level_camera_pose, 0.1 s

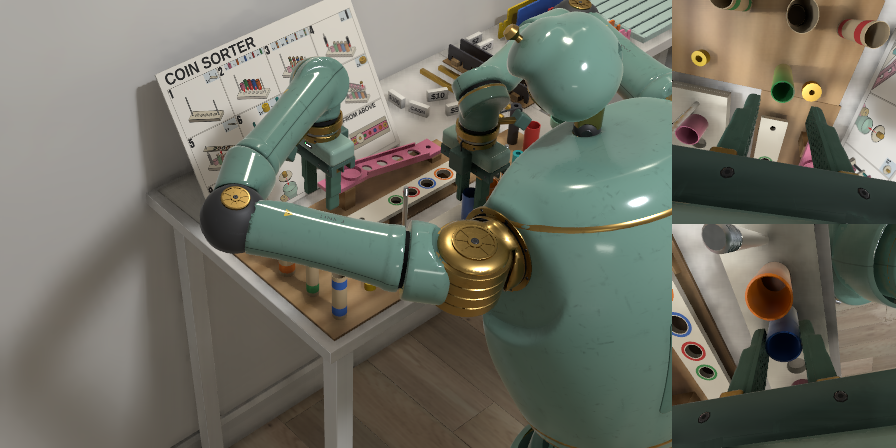R 219 1170 1456, 0 100 0, 64 0 -77, 29. L -29 1116 1403, 0 100 0, -64 0 77, 44. Base. Camera 1241, 0 64 76, 100 0 0
R555793614500600500564500423029 L493779601500600500436500577044 B500500500

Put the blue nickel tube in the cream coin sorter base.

R555792614500600500564500423042
